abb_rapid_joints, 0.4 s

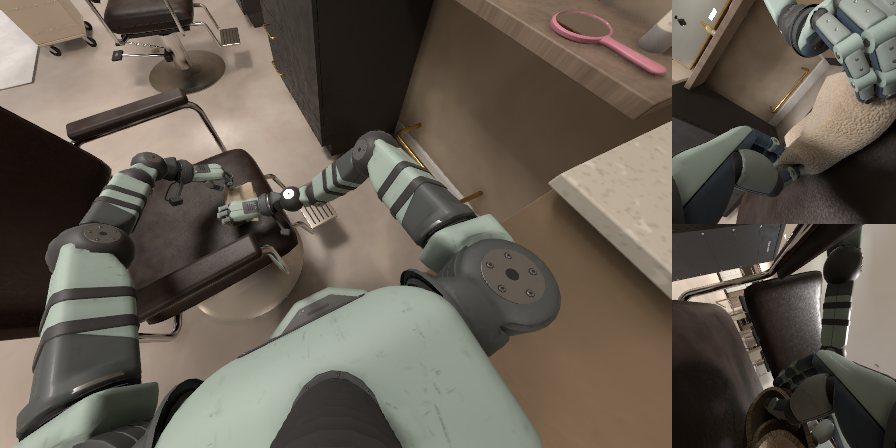R joints 82 7 35 74 -49 -2 -103, 507 129 43, 36 65 -67, -7 74 67, 14, tips 12 26 105, 17 53 105, 3 53 105, -10 53 102. L joints 85 12 37 30 -14 -60 -86, 634 114 33, 2 -11 -99, -10 99 -11, 3, tips 14 -34 103, 19 -50 106, 3 -49 105, -10 -43 102. Torso joints 379. Camera 110 -26 633, 39 -19 -90, -43 -90 0
T_ROB_R: MoveAbsJ [82.4,7.1,35.0,74.0,-48.9,-2.4,-103.3], vmax, fine, tool0;
T_ROB_R: g_MoveTo 14.4;
T_ROB_R: Set_thumb [12.3,25.9,104.8];
T_ROB_R: Set_index [17.5,52.7,105.2];
T_ROB_R: Set_middle [3.2,53.0,105.0];
T_ROB_R: Set_ring [-10.3,53.2,102.0];
T_ROB_L: MoveAbsJ [85.5,12.4,37.1,30.2,-14.4,-59.7,-85.8], vmax, fine, tool0;
T_ROB_L: g_MoveTo 2.5;
T_ROB_L: Set_thumb [13.9,-34.3,103.0];
T_ROB_L: Set_index [18.7,-50.1,105.9];
T_ROB_L: Set_middle [2.8,-48.9,105.3];
T_ROB_L: Set_ring [-10.4,-42.6,102.0];
Set_torso [379.4];

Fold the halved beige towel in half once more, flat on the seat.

T_ROB_R: MoveAbsJ [89.5,4.9,33.4,78.9,-40.8,-0.2,-106.7], vmax, fine, tool0;
T_ROB_R: g_MoveTo 19.8;
T_ROB_R: Set_thumb [12.2,24.2,103.9];
T_ROB_R: Set_index [17.5,54.3,105.2];
T_ROB_R: Set_middle [3.2,54.6,105.0];
T_ROB_R: Set_ring [-10.3,54.9,102.0];
T_ROB_L: MoveAbsJ [85.7,12.5,36.9,30.6,-14.5,-59.5,-85.7], vmax, fine, tool0;
T_ROB_L: g_MoveTo 0.0;
T_ROB_L: Set_thumb [15.2,-50.1,95.5];
T_ROB_L: Set_index [17.3,-36.3,100.0];
T_ROB_L: Set_middle [3.7,-43.0,102.8];
T_ROB_L: Set_ring [-10.4,-42.5,102.0];
Set_torso [378.2];
